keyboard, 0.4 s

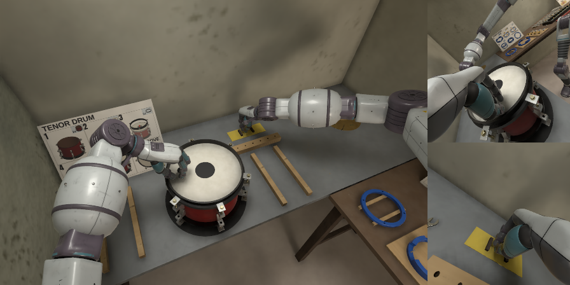R 153 843 841, 1 100 5, -39 -4 92, 0, tips 20 51 153, 30 65 155, 6 63 154. L -127 672 456, 16 99 5, -95 17 -25, 6, tips 21 -45 153, 30 -71 155, 6 -72 154. Base. Camera 877, 0 75 66, 100 0 0

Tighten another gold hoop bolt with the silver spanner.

R> a17 r34 s18 k1 q12 thumb 0 -10 1 index 0 7 0 middle 0 8 0 L> z5 thumb 1 -1 0
